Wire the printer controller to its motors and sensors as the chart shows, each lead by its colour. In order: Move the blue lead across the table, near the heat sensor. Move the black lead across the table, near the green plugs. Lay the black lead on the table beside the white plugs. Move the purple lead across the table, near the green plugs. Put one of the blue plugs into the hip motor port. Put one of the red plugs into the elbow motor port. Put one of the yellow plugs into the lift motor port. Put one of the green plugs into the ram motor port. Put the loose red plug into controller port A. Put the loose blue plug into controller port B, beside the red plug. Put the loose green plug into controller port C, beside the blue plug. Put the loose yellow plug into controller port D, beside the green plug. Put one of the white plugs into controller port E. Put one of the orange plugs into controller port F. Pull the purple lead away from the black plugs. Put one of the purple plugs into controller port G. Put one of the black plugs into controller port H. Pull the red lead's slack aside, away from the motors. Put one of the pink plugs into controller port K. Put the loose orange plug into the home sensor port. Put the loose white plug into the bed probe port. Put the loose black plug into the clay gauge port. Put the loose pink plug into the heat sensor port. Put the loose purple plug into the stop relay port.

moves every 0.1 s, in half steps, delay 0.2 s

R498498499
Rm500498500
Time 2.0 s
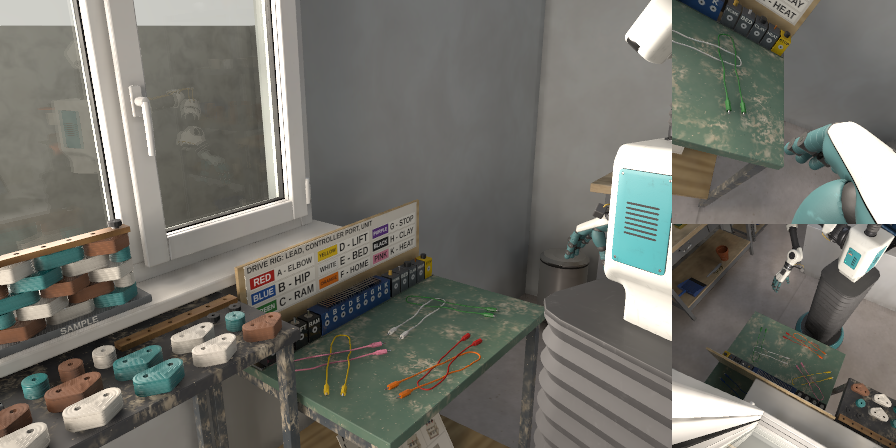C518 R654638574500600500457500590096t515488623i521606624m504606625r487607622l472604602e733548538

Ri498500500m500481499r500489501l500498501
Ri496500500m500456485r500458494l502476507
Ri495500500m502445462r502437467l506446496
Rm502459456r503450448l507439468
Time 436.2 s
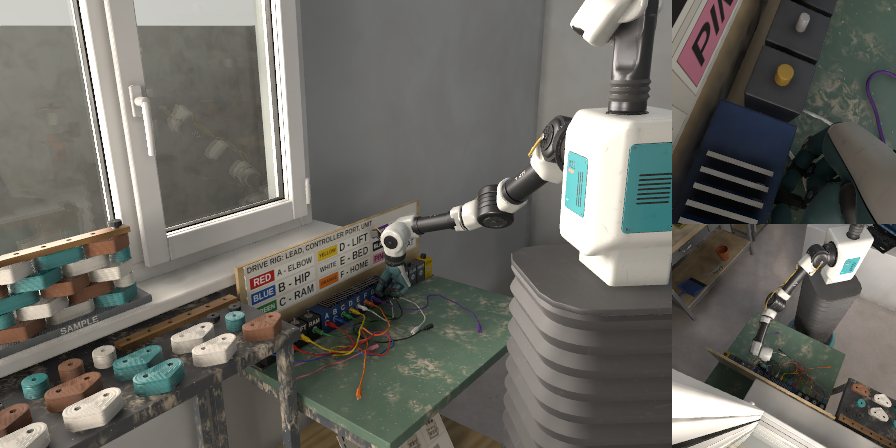C518 R529690641448584484568552551008t517530607i518561608m506545563r490543556l478542551e602606600

Rm500500506r500499504l500499503
Ri500499500m500500505r500497504l500499506
Rt501501500m500499504r500498504
R506490499m500499503
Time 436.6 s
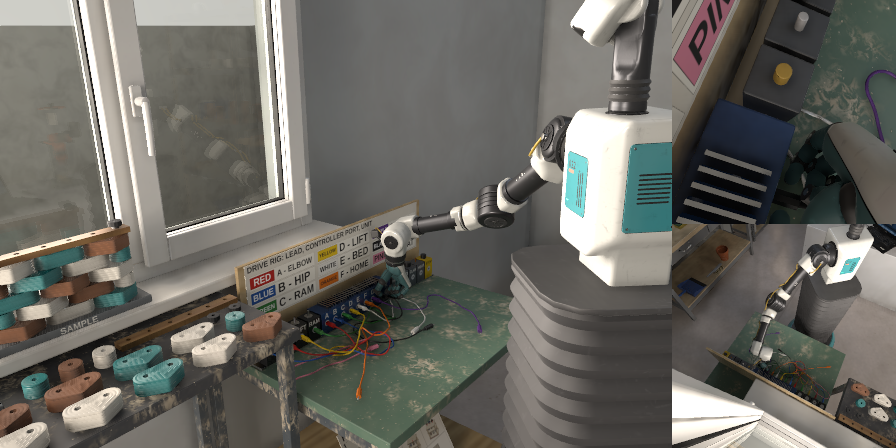C518 R529690641448584484568552551012t517528606i517566608m506544571r490541561l478540556e602606600

R513482502
R519464501501494498500r500501502
R522444496502484497500
R513430485505468493500
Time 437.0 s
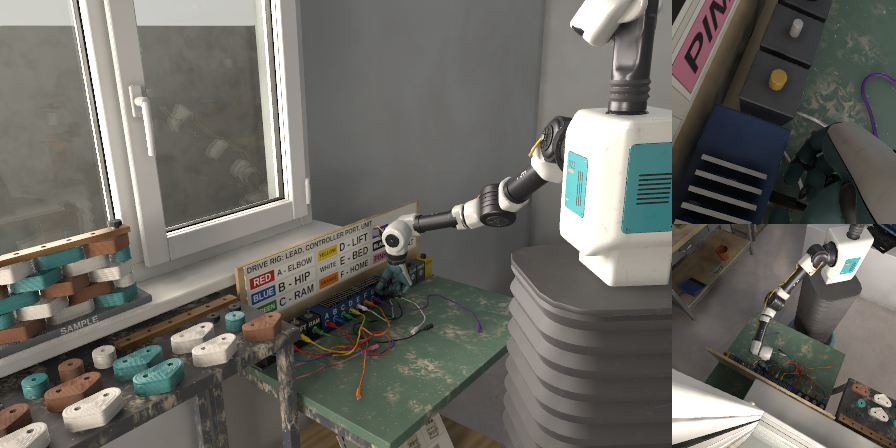C518 R530687641448584484568552552011t518528606i517566608m506543574r490540565l478539559e605605602

R493432471507450493500
R473436462509438494500
R464444460512436496500
R460450460513436499500
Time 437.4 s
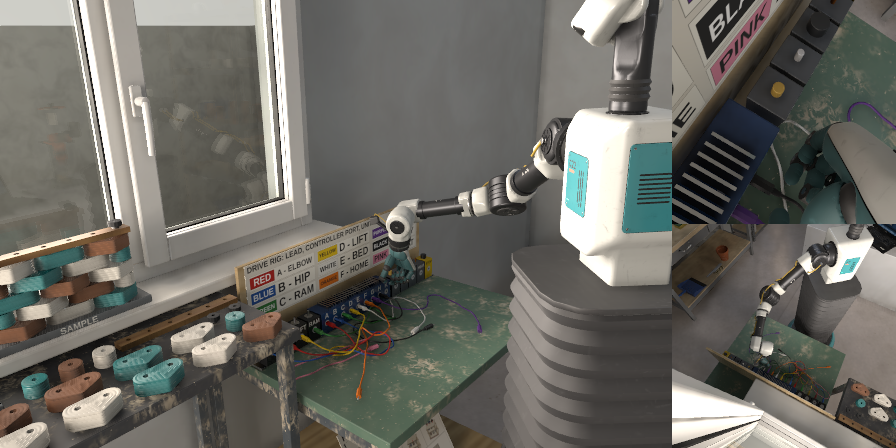C518 R530675636458587474551546572011t518528606i517566608m506543574r490540566l478539559e611599607

R460452460516438499500
R466456464516446499500
R473464469514456500500
R482474477512466501500
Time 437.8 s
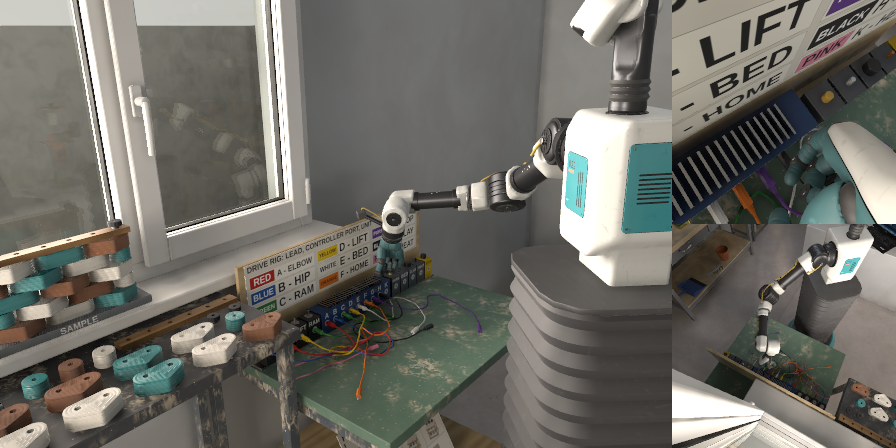C518 R523666629472590468517538591011t518528606i517566608m506543574r490540566l478539559e611598608

R489482485507478500500
R494490491504488501500
hold
hold
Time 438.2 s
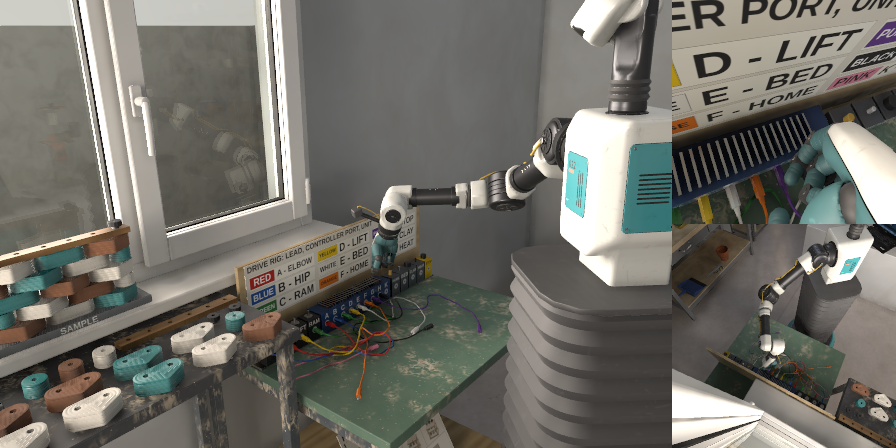C518 R521662626477592469501532595011t518528606i517566608m506543574r490540566l478539559e611598608

hold
B500501501
R501496498 B499505510
B496512526
B494521544
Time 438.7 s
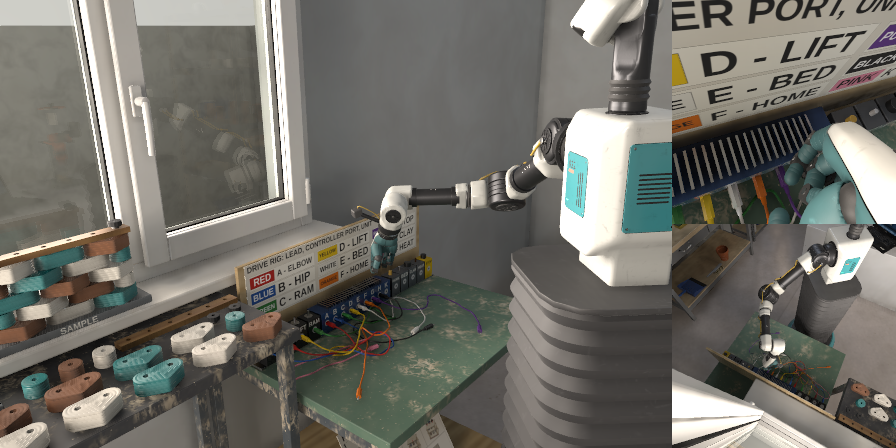C518 R520663625477592469500532595011t518528606i517566608m506543574r490540566l478539559e610598607

B492528558
B490532566
B490532567
B491529560
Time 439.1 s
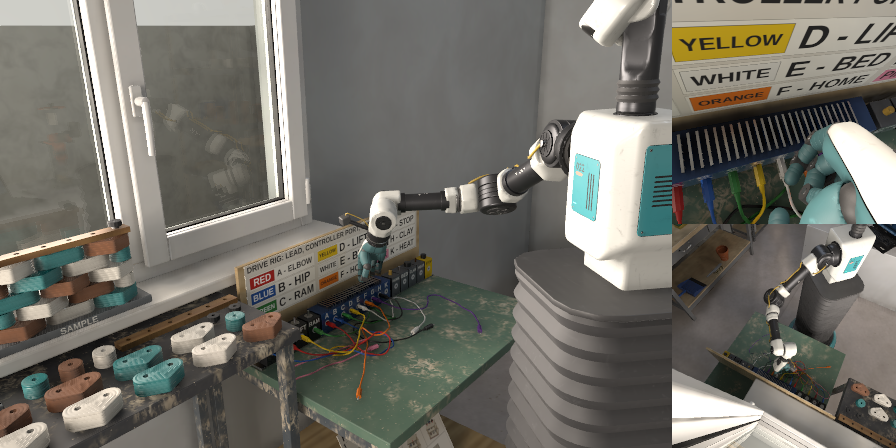C518 R506663601481592466488532594011t518528606i517566608m506543574r490540566l478539559e596598594

B493522548
B495515532
hold
hold
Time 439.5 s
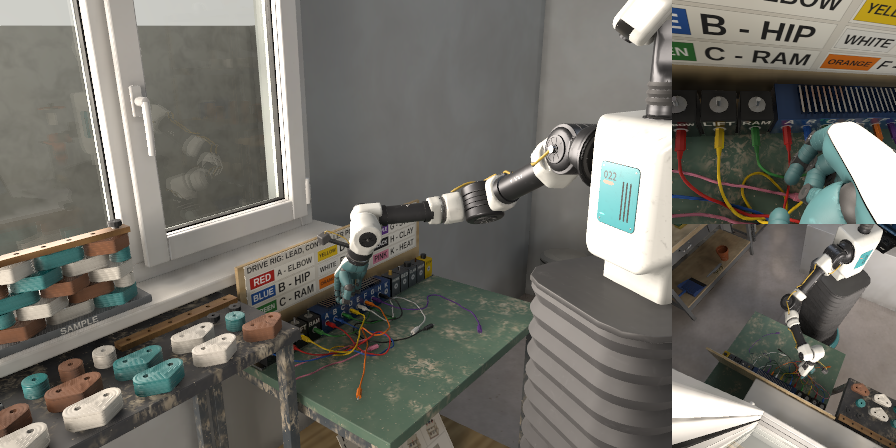C518 R494662570487592464473532591011t518528606i517566608m506543574r490540566l478539559e585598579

hold
hold
hold
hold
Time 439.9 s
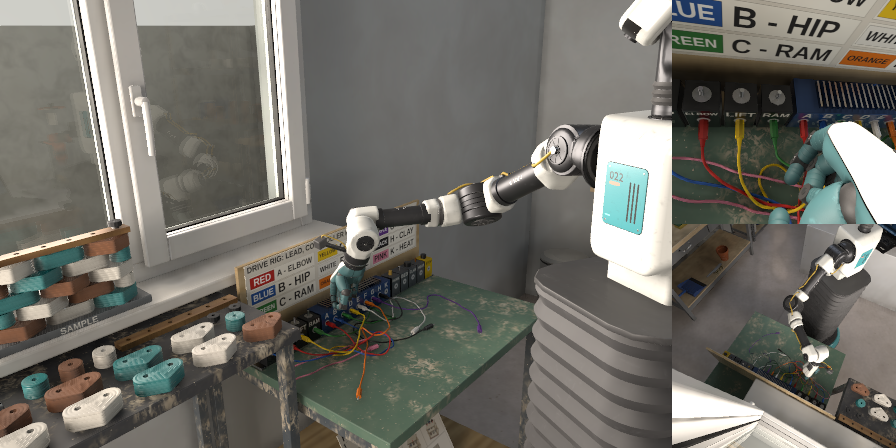C518 R494663569487592463472532590011t518528606i517566608m506543574r490540566l478539559e585598578

hold
hold
hold
hold
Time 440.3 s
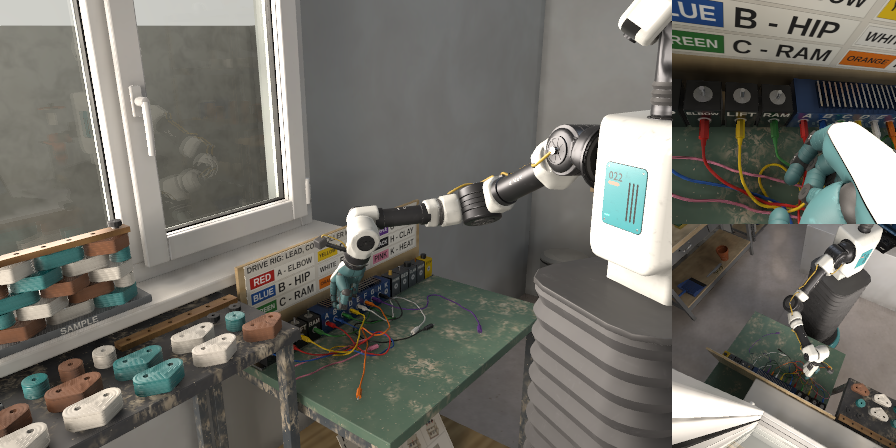C518 R494662568487592464472532591011t518528606i517566608m506543574r490540566l478539559e585598578

hold
R498502494501494502500
R491508489502486503500
R480522480505474506500
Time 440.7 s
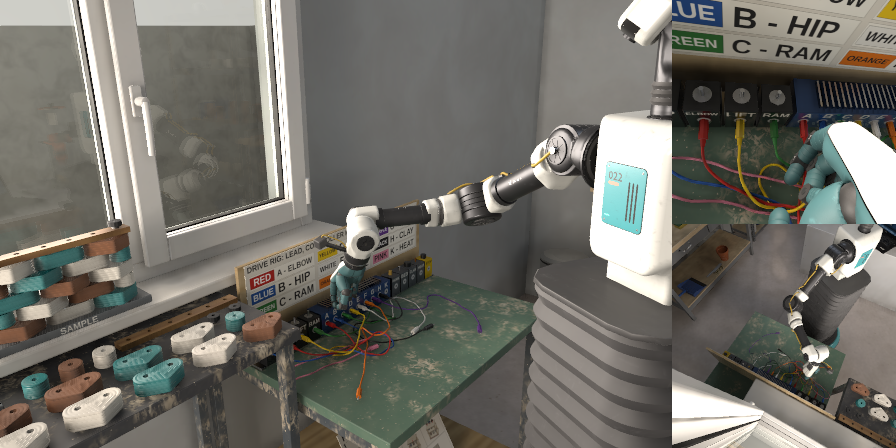C518 R494663568487592463472532590011t518528606i517566608m506543574r490540566l478539559e585598578

R466534473509462511500
R455550459514450515500
R449560451519442518500
R448566446525440519500
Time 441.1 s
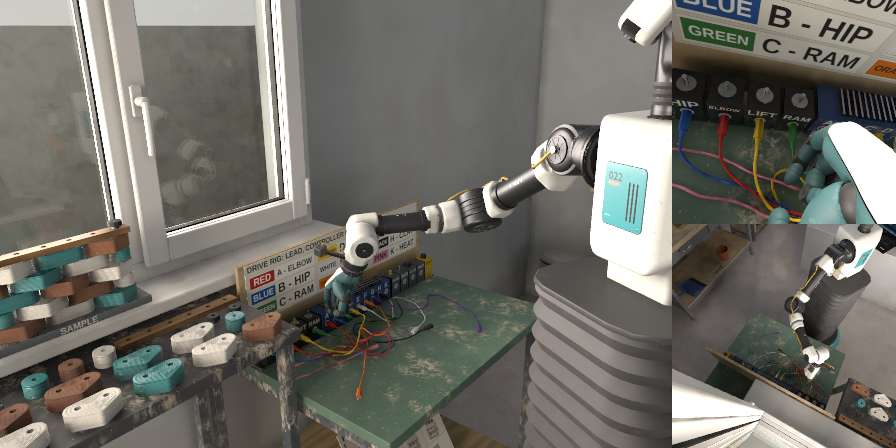C518 R489668565490593465453527584011t518528606i517566608m506543574r490540566l478539559e584604573

R454566450527446519500
R465564459527456515500
R478560469521468511500
R489544483513482507500
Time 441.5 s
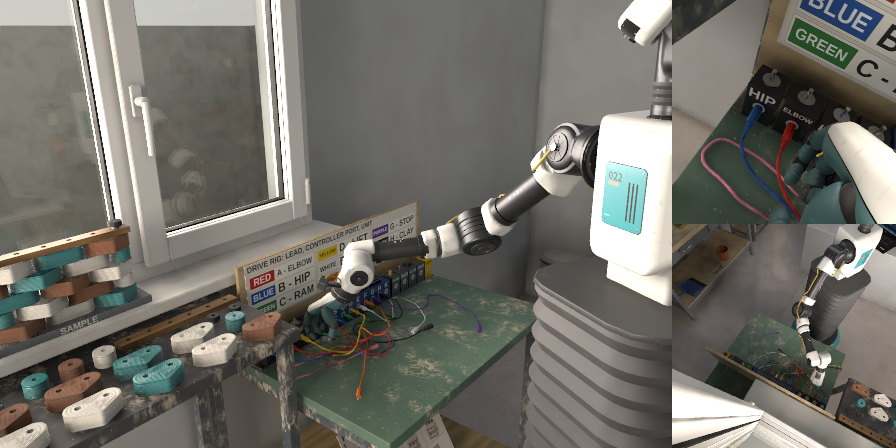C518 R479682555491597476422508562011t518528606i517566608m506543574r490540566l478539559e580614560

R498530491
R500512497
hold
hold
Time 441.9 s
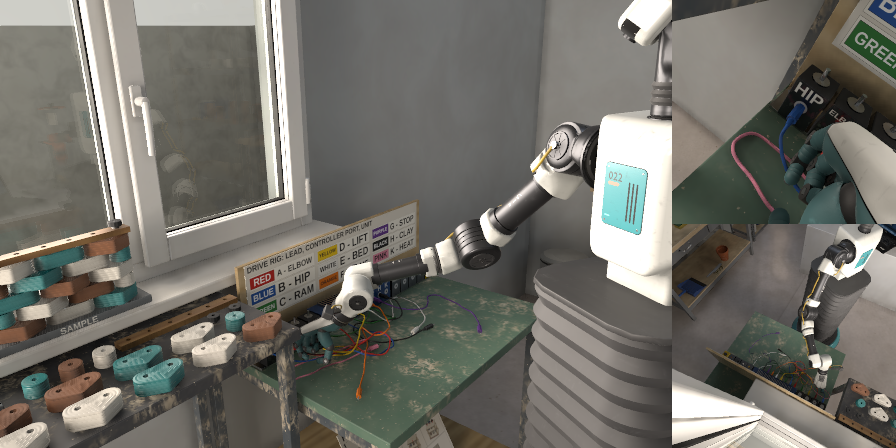C518 R477691553490598483415500553011t518528606i517566608m506543574r490540566l478539559e578616555

hold
R502510499
R503522500
R502530499
R502526499
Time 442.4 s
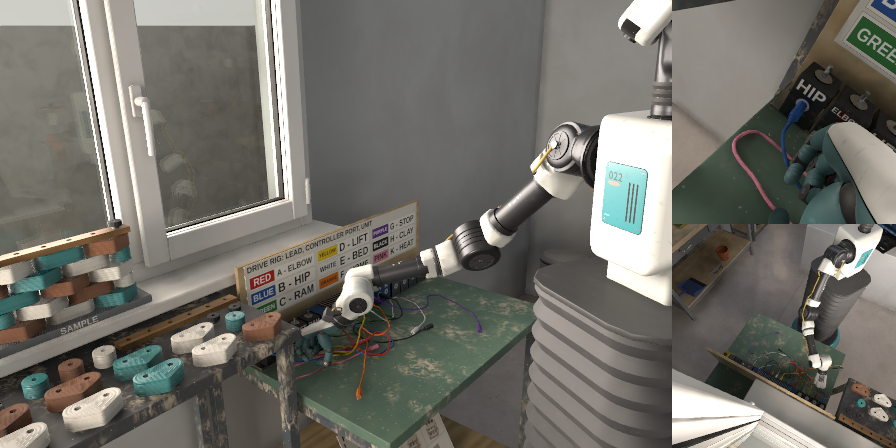C518 R477693553489598483415500553011t518528606i517566608m506543574r490540566l478539559e577616553

R503520498
R504514499
R503508498i500499500
R503504498
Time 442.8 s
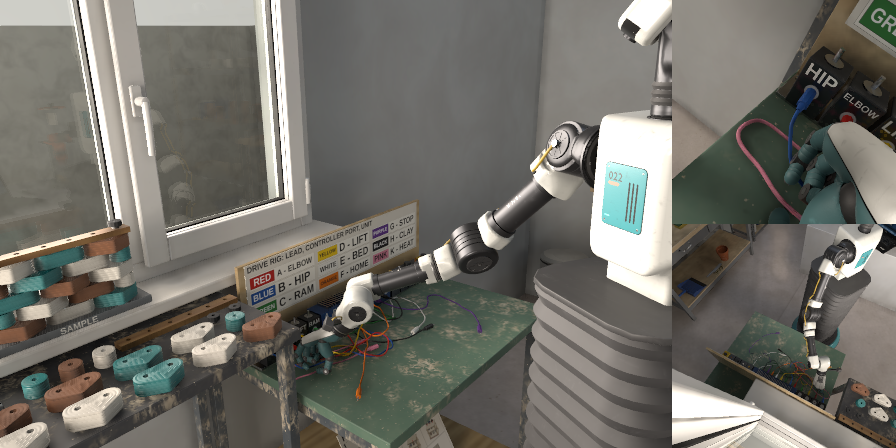C518 R477698553489598483415500553011t518528606i518566608m506543574r490540566l478539559e575617551

Rr499500500
hold
hold
R504502499t500505500i501495500
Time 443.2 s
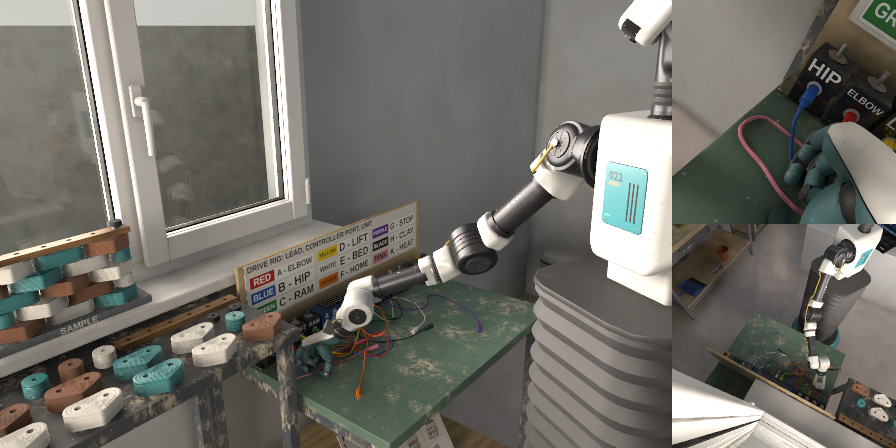C518 R476699553489598483415500553011t518528606i517566608m506543574r490540566l478539559e575617550

hold
Rr501500500
Ri500495500
Ri500495500
